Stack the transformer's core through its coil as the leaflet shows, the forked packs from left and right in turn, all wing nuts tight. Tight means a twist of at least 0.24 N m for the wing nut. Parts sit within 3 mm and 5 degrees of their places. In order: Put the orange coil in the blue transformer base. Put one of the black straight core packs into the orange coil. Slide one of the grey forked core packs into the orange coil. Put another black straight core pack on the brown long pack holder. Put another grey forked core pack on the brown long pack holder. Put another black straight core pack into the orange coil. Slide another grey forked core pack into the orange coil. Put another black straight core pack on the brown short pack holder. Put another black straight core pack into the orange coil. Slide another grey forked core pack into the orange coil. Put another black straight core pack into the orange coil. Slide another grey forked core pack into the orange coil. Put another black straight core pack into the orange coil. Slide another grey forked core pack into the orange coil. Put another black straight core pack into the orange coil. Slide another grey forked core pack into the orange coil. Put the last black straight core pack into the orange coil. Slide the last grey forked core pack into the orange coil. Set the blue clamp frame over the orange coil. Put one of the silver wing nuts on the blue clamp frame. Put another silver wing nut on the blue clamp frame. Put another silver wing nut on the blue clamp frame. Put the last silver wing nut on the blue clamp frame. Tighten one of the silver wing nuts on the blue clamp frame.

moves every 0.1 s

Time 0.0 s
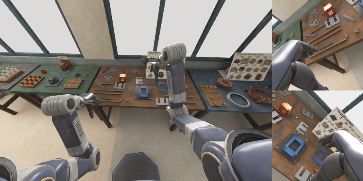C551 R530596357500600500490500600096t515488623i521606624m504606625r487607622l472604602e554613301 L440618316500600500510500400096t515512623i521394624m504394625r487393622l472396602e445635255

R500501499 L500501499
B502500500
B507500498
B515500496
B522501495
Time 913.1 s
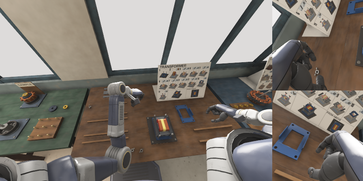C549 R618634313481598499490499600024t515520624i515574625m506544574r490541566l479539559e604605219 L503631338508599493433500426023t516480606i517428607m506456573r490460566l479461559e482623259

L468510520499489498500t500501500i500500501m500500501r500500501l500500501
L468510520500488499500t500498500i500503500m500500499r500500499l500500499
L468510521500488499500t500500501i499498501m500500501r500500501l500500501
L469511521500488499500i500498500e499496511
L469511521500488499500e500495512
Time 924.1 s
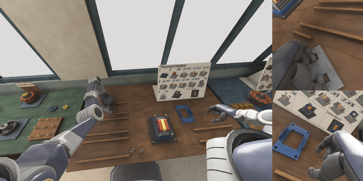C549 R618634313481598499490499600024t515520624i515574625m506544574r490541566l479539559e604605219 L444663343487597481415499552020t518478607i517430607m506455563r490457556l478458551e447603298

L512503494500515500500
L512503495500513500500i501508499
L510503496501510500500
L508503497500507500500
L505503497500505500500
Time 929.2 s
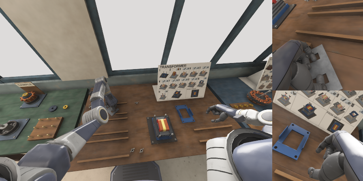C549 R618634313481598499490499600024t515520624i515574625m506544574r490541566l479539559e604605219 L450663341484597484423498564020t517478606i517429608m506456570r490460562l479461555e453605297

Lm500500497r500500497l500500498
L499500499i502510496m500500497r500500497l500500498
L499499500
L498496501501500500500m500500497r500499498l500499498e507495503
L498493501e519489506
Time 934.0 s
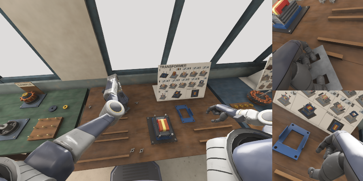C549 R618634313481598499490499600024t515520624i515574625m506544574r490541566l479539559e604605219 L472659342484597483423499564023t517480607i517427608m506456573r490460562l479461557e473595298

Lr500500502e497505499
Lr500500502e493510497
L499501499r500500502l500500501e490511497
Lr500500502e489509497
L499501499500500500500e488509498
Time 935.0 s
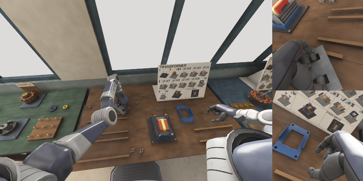C550 R617635315481598499491499600024t515520624i515574625m506544574r490541566l479539559e602607221 L470661345484597484423498564023t517480607i517427608m506456574r490460566l479461560e461606299

Le486504500
Le486503500
Le485501501
Le485500501
Le485500502
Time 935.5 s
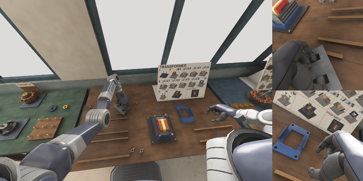C550 R617635315481598499491499600024t515520624i515574625m506544574r490541566l479539559e602607221 L470661345484597484423498564023t517480607i517427608m506456574r490460566l479461560e453608299

Le485499502
Le486498502
Le486496503
Le486495503
Le486495503
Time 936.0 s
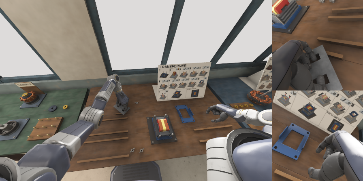C550 R617635315481598499491499600024t515520624i515574625m506544574r490541566l479539559e602607221 L470661345484597484423498564023t517480607i517427608m506456574r490460566l479461560e445607300

Le486494504
Le486493504
Le487492505
L499499499e489492504
L499495499e492494503
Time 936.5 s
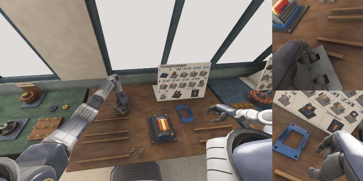C550 R617635315481598499491499600024t515520624i515574625m506544574r490541566l479539559e602606221 L470661345484597484423498564023t517480607i517427608m506456574r490460566l479461560e438604302

L499491499500499500500
L499489499501495500500
L499490499501490499500
L498493499501485499500
L498496499501483499500
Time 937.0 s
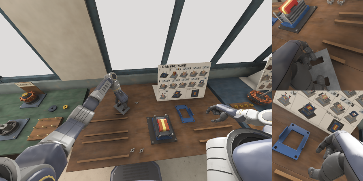C550 R617635315481598499491499600024t515520624i515574625m506544574r490541566l479539559e602607221 L470655345487598483415498552023t517480607i517427608m506456574r490460566l479461560e433606299

L499496499502482499500
L499496499502482500500
L498496498501482500500
L498497499502482499500
L499497499502483499500
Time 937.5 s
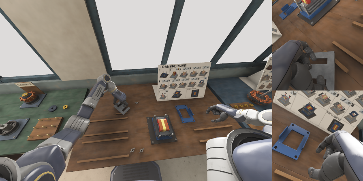C550 R617635315481598499491499600024t515520624i515574625m506544574r490541566l479539559e602607221 L470653345494598483402497520023t517480607i517427608m506456574r490460566l479461560e428614290

L499496499502483499500
L499496499501482499500
L498496499501482499500
L498496498502483500500
L498496498502483500500
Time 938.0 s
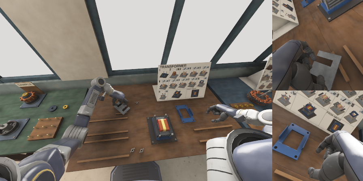C550 R617635315481598499491499600024t515520624i515574625m506544574r490541566l479539559e603607221 L470650344500599484401498487023t517480607i517427608m506456574r490460566l479461560e427621281

L499496499502482499500
L499496499501482499500
L499498499501483500500
L499500499501482500500
L499501499500482500500
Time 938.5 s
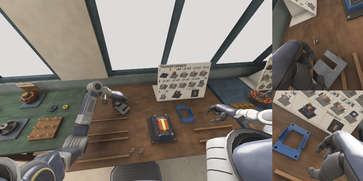C550 R617635315481598499491499600024t515520624i515574625m506544574r490541566l479539559e603607222 L470649345506599488411500454023t517480607i517427608m506456574r490460566l479461560e429627272

L499501498500483500500
L499501498500483500500
L499501499500482500500
L499501499500482500500
L499501499500482500500
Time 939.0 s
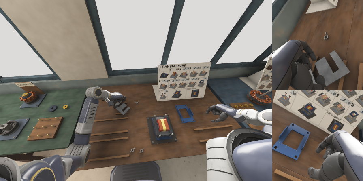C550 R617635315481598499491499600024t515520624i515574625m506544574r490541566l479539559e603607222 L470649345510599490432499427023t517480607i517427608m506456574r490460566l479461560e432631264

L499501499500482500500
L499501498500483500500
L499501498500483500500
L499501499500482500500
L500501499500482500500
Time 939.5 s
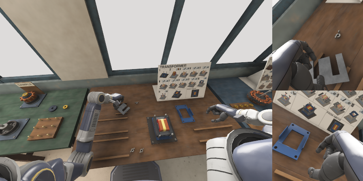C550 R617635315481598499491499600024t515520624i515574625m506544574r490541566l479539559e603607222 L470649345513599493461499408023t517480607i517427608m506456574r490460566l479461560e436634257

L500500499501482500500
L499501498501483500500
L499501498500483500500
L499501499500482500500
L499502499500482500500
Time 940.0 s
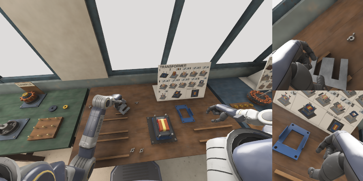C550 R617635315481598499491499600024t515520624i515574625m506544574r490541566l479539559e603607222 L470649345514599499494500400023t517480607i517427608m506456574r490460566l479461560e439635253

L500503499501482499500
L500503499501482499500
L499503498500483499500
L499503498500483499500
L500503498500482499500
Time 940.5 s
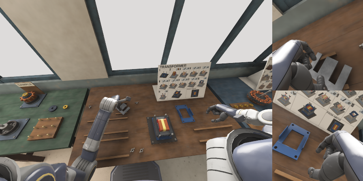C550 R617635315481598499491499600024t515520624i515574625m506544574r490541566l479539559e603607222 L470650345516599505527500404023t517480607i517427608m506456574r490460566l479461560e441635252

L500503499500482500500
L499502499501482500500
L499502499501482499500
L499503499500482499500
L499503498500483499500
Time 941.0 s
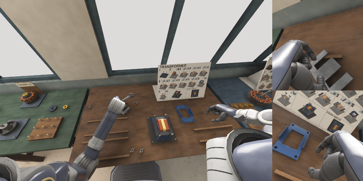C550 R617635315481598499491499600024t515520624i515574625m506544574r490541566l479539559e602607222 L470651345514598510558500419023t517480607i517427608m506456574r490460566l479461560e442635255

L499503498500484499500
L499502499501486499500
hold
L499500499500498500500
hold
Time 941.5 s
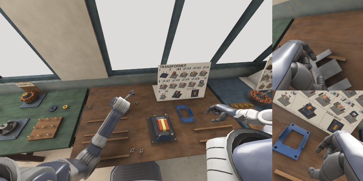C550 R617635315481598499491499600024t515520624i515574625m506544574r490541566l479539559e602607222 L470652344513598514573500432023t517480607i517427608m506456574r490460566l479461560e443634258

hold
L500502499500498500500
L500502499500495500500
hold
hold
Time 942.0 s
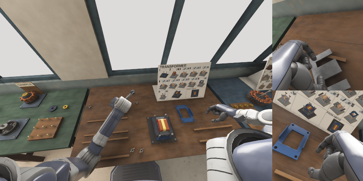C550 R617635315481598499491499600024t515520624i515574625m506544574r490541566l479539559e602607222 L470652344512598514576500435023t517480607i517427608m506456574r490460566l479461560e443634259

hold
Lt499500501i499499502
Lt500505508i498493510
Lt500515516i497481516
Lt501526515i499475513
Lt499526507i501480505
Lt499517501
